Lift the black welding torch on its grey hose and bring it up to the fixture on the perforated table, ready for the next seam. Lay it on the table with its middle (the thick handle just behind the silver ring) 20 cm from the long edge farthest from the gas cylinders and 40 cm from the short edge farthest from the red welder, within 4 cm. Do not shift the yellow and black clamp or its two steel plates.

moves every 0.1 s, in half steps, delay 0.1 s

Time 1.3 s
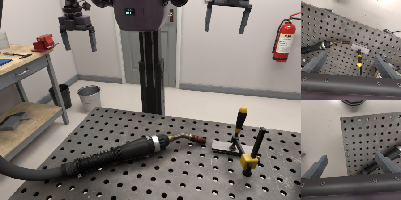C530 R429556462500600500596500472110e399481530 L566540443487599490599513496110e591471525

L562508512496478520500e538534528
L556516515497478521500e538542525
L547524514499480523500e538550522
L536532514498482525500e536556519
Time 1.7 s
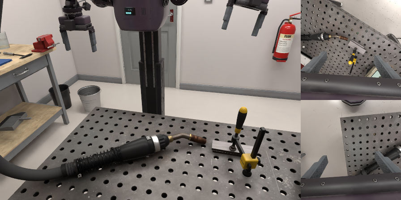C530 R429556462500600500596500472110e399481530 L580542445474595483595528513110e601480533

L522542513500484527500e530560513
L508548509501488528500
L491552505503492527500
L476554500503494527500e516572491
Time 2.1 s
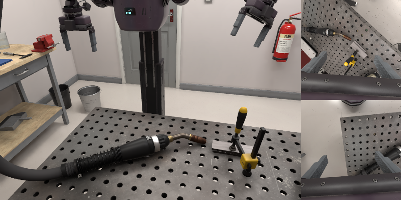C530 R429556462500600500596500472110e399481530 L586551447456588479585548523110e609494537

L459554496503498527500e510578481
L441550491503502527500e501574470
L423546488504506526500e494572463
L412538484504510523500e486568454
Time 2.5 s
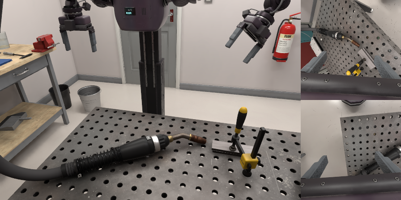C530 R429556462500600500596500472110e399481530 L578564445439577480572564526110e611509534

L400532484502512520500e479564449
L384518477500516518500e469558437
L382514481502520514500e461540431
L384498480498522510500e455526430
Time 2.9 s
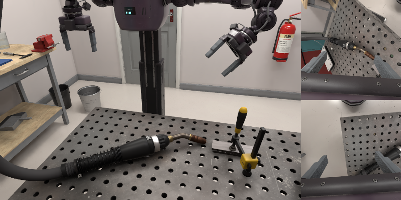C530 R429556462500600500596500472110e399481530 L556571440426566488563574522110e607522524

L384496483494524505500e451518429
L385496484489528499500e445504428
L390496484482532495500e439496431
L398498483477534489500e435484432
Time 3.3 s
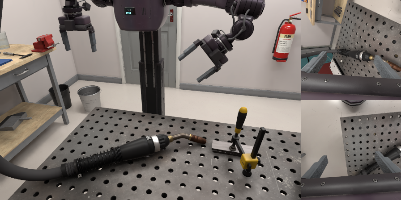C530 R429557462500600500596500472110e399481530 L531571434422563501563578506110e597525509

L406502484470538484500e432474435
L415504482463542479500e427468439
L428506478459542475500e427464450
L442500474456542475500e432460456
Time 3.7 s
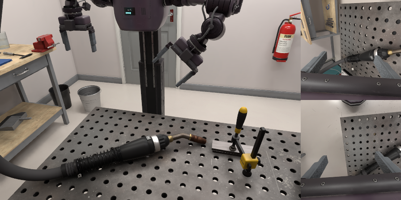C530 R429556462500600500596500472110e399481530 L510572430432573508568567470110e583520495

L455494473458542473500e433454463
L466490471459540472500e434452470
L475486469462536472500e438452478
L481482469466532474500e440454483
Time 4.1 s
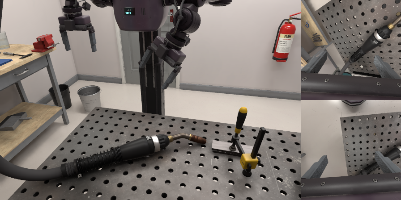C530 R429556462500600500596500472110e399481530 L499572423450587502562537431110e570510488

L486476469468530475500
L493472471470526475500
L496472474475522477500
L497474479479518482500
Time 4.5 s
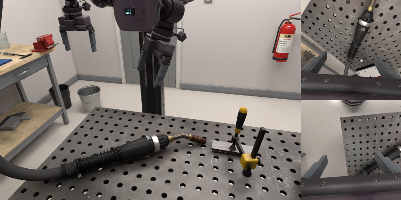C530 R429556462500600500596500472110e399481530 L496567415467594489547506412110e560501486

L498478483484516485500e465474499
L501482486488512486500
L501484492491508492500
L499490498495504497500
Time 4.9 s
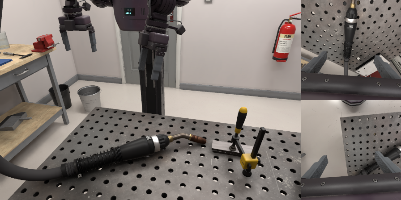C530 R429556462500600500596500472110e399481530 L496562410477595480535489407110e554495486

hold
hold
hold
hold
hold
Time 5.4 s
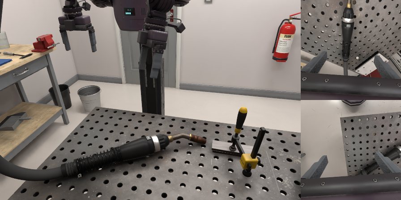C530 R429556462500600500596500472110e399481530 L496561409478595478533486407110e554494486

hold
L499498508
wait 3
R500500503 L498500504
R500508503e506510495 L498506504e486508496
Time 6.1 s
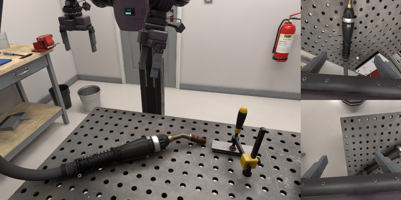C530 R429556462500600500596500472110e399481530 L496561409478595478533486407110e554494486

R498518504e506522495 L498516504e487520498
R498528504e506534495 L500528506e487532498
R498536504e506542495 L500538506e489542496
R500546503e503548495 L500544503e489546496
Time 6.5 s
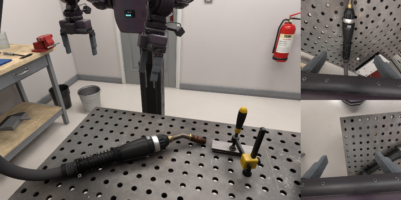C530 R429561462500600500596500472110e399485530 L496565410478595478533487407110e554498486

R500552503e502550493 L500550503e489548496
R500544506e503546495 L500544506e489546496
R500540506e505544496 L500542506e489544496
R500536503e506542495 L500536506e487542498
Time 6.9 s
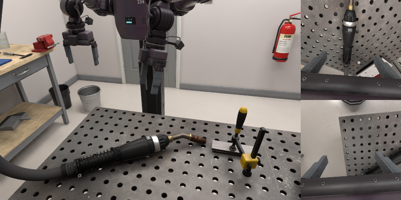C530 R429571462500600500596500472110e399495530 L496576409478595478533487407110e555508486

R498538504e506542495 L500536506e487542498
R498540504e506544495 L500538503e487544498
R500542503e506546495 L500540503e486546496
R500542503e506546495 L500540503e489546496
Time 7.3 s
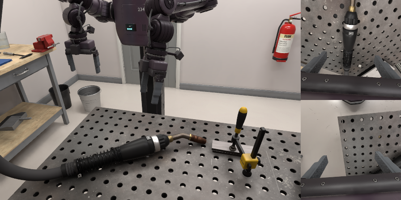C530 R429580462500600500596500472110e399504530 L496585410478595478533486407110e555517486

R500540503e506544495 L498540504e489544496
R498536504e506542495 L500536506e489540496
R498536504e506542495 L500534506e489540496
R498536504e506542495 L500534503e487540498
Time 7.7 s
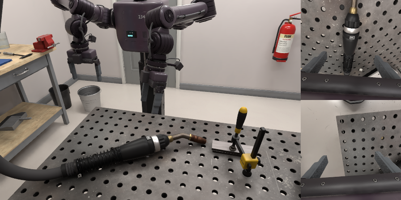C530 R429590462500600500596500472110e399513530 L496595410478595478533487407110e555526486

R500538503e506542495 L500538503e487542498
R500538503e506542495 L500538503e489542496
R500536503e506540495 L501538504e489542496
R501536504e505540496 L501536504e489540496
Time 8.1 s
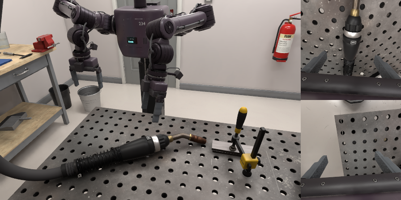C530 R429598462500600500596500472110e399522530 L496603410478595478533487407110e554535486

R500534506e505540496 L498532504e487538498
R498526504e509536498 L498524504e486536499
R500514503e509526498 L498514504e487526498
R500504503
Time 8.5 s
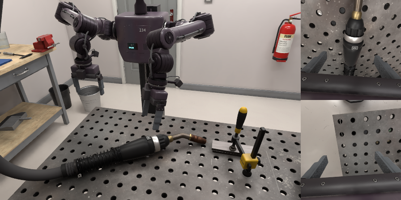C530 R429606462500600500596500472110e399530530 L496611410478595478533487407110e554543486

hold
hold
hold
hold
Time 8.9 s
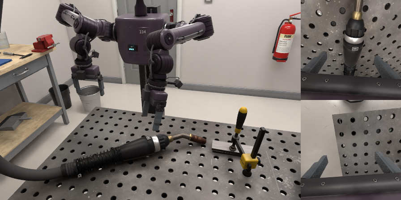C530 R429606462500600500596500472110e399531530 L496611410478595478533486407110e554544486

L485510495497500503500
L470522487495502507482
L455534479496502511500
L444542472496502514500
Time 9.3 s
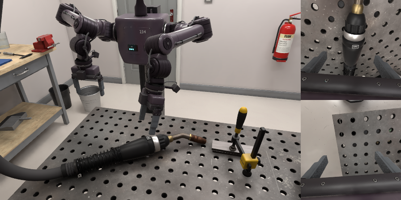C530 R429606462500600500596500472110e399531530 L491615407475594477533486407110e553546485

L440550471496504511500
L442552471495502510500
L449554475497502508500
L459552480497502505500
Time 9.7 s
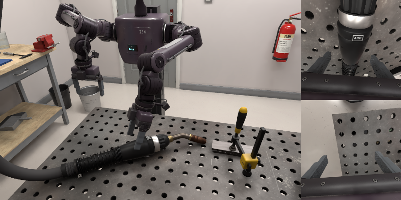C530 R429606462500600500596500472110e399531530 L478626400466591476533487406092e542554482

L470546487
L479536492497500503500
L488524495
L494516500
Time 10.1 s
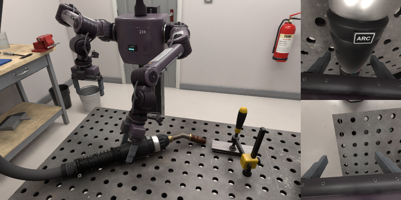C530 R429606462500600500596500472110e399531530 L472636396464590475532486406092e531562482

L498508504
hold
hold
L502498506500500500460
L501498504500500500460
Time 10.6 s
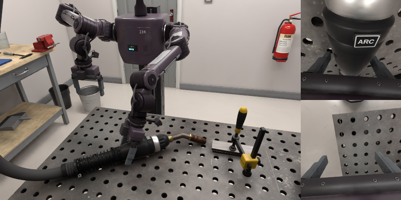C530 R429606462500600500596500472110e399531530 L471638395464590474532486406092e529563482

L501498507500500500460
L501498507
L502498506500500500460
L501498507500500500460
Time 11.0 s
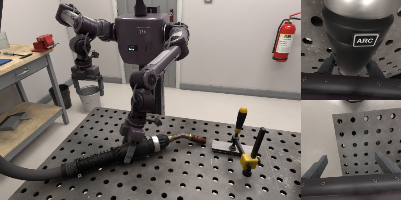C530 R429606462500600500596500472110e399531530 L471638395464590475532486406060e528563482

L501498507500500500490
L501498507500500500490
L501498507500500500490
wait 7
L504500510
hold
hold
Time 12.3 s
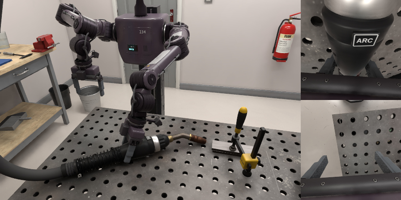C530 R429606462500600500596500472110e399531530 L471638395464590474532486406060e528563482

hold
L506488510502498496500
L510474515503498492500
L517450517504498489500
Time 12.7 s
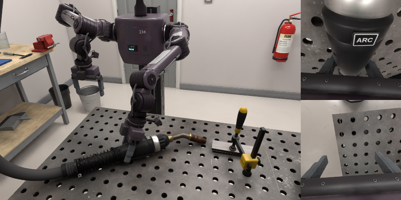C530 R429607462500600500596500472110e399531530 L472638396465590475532486406060e528563482

L521426521504498483500
L529402530504498480500
L536400538504498480500
L547414544504496483500
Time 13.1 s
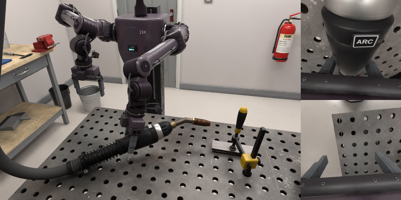C530 R429606462500600500596500472110e399531531 L476627399477595479532487406060e524555484

L552434550505496485500e541452507
L559448552502498487500e561454505
L559462555501500492500e572460506
L549478547502500496500e562472510
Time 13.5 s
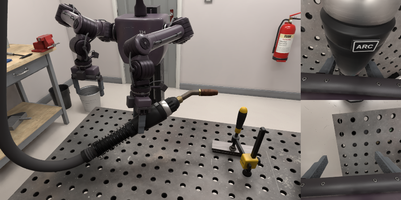C530 R429607462500600500596500472110e399531530 L487614408489598482532486406060e535544485

L535488536e543490507
L516488521e518498503
Le496498501
hold
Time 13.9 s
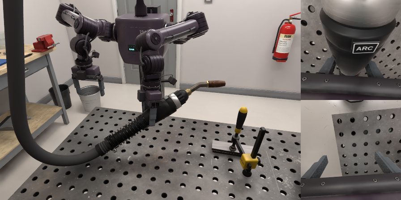C530 R430606462500600500596500472110e399531530 L495613415490598483532487406060e548540486

L497486505
hold
hold
L501486504
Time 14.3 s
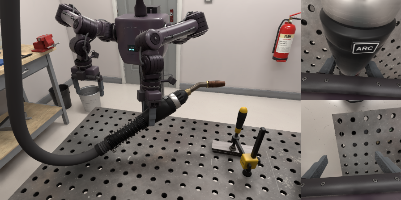C530 R429607462500600500596500472110e399531530 L495613415490598483532487406060e548540486

hold
L500486506
hold
hold
L498506507497502505500
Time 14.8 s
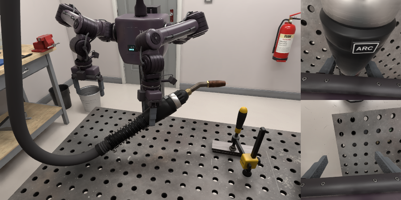C530 R429606462500600500596500472110e399531530 L495613414490598483532487406060e548540486

L497526505494502511500
L497548505493502517500e541536496
L495556504493504519500e543542497
L497556505493504519500e540542500
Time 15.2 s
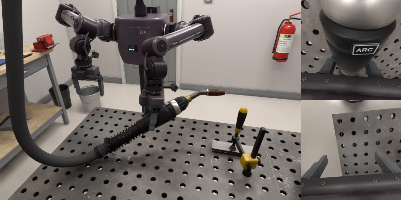C530 R429606462500600500596500472110e399531530 L494621414482596479533486407060e556545486

L494548505493504519500e533540501
L494536505493504514500e518530500
L495522507497504508500e507520499
L495510507497504505500e500516497
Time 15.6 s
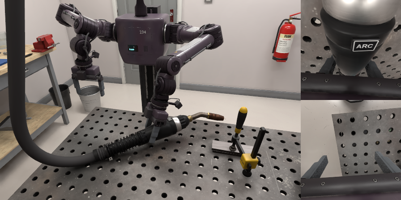C530 R430606462500600500596500472110e399531530 L494634414468591475533486407060e566554487

L498504507500502503500e493512495
L500498506e492502497
Le489498496
hold
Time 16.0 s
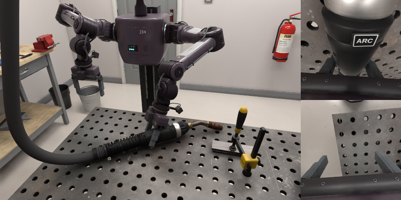C530 R429607462500600500596500472110e399531530 L493638414464590474533486407060e567557487

hold
hold
hold
L497498505500502500532
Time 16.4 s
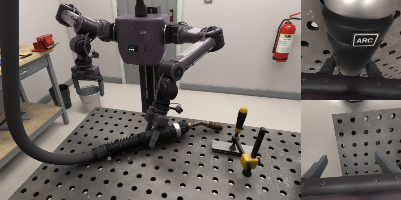C530 R429606462500600500596500472110e399531530 L493637414464590474533486407060e567556487

hold
hold
hold
hold
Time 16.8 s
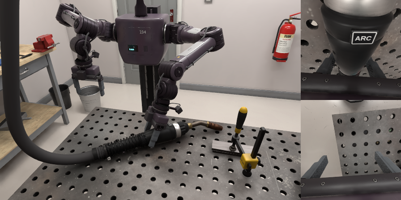C530 R429606462500600500596500472110e399531530 L493637414463589474532486406074e567556487

hold
L504500505
L511482509
R498498504 L519462515500498497518
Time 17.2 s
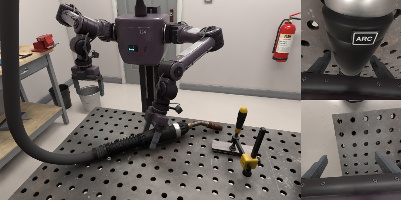C530 R429607462500600500596500472110e399531530 L493637414464590475532486406092e567556487

L534442521500498494500
L548428527503500492500e524462519
L557424532505500490500e524458521
L563426532505498488500
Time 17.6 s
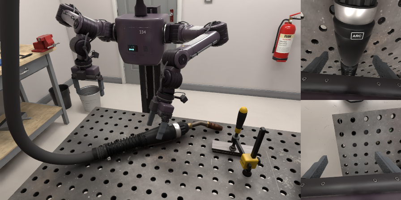C530 R429606462500600500596500472110e399531530 L500626418467591475532486406110e573551491

L566430533505498485500
L564434534507498483500
L556446531505498485500e505464517
L545458524505498488500e500464516
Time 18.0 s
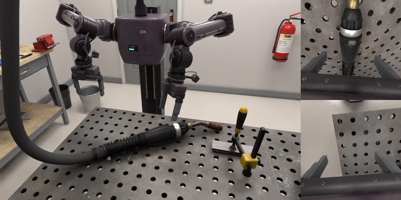C530 R429606462500600500596500472110e399531530 L515610425477595478532486406110e579543497

L526476514503498492500e494478505
L508492506e490490498
hold
hold
